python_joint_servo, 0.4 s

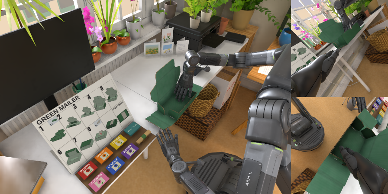R joints 53 23 -55 87 57 -95 -43, 463 -125 780, 3 -49 -87, -3 87 -49, 29, tips 56 104 74, 27 143 97, 4 153 102, -18 145 97, -40 123 85. L joints -27 54 -12 108 139 -12 -104, 331 269 699, 38 -29 -88, -70 53 -48, 29, tips 56 -104 74, 27 -144 97, 4 -153 103, -17 -142 102, -40 -123 85. Torso joints 270. Base. Camera 52 760 1609, 48 -54 -69, -76 -65 -2
right.servo_j([0.917, 0.403, -0.966, 1.522, 0.989, -1.654, -0.756])
right.gripper.move(0.029)
right.move_thumb(0.056, 0.104, 0.074)
right.move_index(0.027, 0.143, 0.097)
right.move_middle(0.004, 0.153, 0.102)
right.move_ring(-0.018, 0.145, 0.097)
right.move_little(-0.040, 0.123, 0.085)
left.servo_j([-0.465, 0.947, -0.208, 1.883, 2.423, -0.206, -1.809])
left.gripper.move(0.029)
left.move_thumb(0.056, -0.104, 0.074)
left.move_index(0.027, -0.144, 0.097)
left.move_middle(0.004, -0.153, 0.103)
left.move_ring(-0.017, -0.142, 0.102)
left.move_little(-0.040, -0.123, 0.085)
torso.move(0.270)
base.move(0.000, 0.000, 0.000)

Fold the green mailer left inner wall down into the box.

right.servo_j([0.924, 0.391, -0.995, 1.502, 0.962, -1.676, -0.746])
right.gripper.move(0.014)
right.move_middle(0.005, 0.144, 0.110)
right.move_ring(-0.018, 0.145, 0.098)
left.servo_j([-0.455, 1.126, -0.281, 2.059, 2.435, -0.015, -1.686])
left.move_thumb(0.055, -0.104, 0.074)
left.move_index(0.027, -0.144, 0.096)
left.move_middle(0.004, -0.154, 0.101)
left.move_ring(-0.018, -0.145, 0.097)
